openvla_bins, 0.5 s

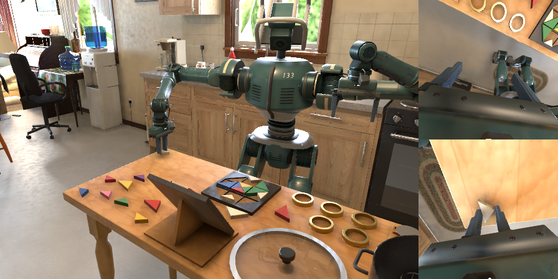R -216 47 1439, 1 93 36, -55 30 -78, 28. L 479 -80 1049, 1 93 36, -89 -16 43, 110. Base. Camera 590, -1 -93 -36

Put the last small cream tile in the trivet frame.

150 116 98 127 100 117 60 128 128 128 128 128 128 255 128 128 128
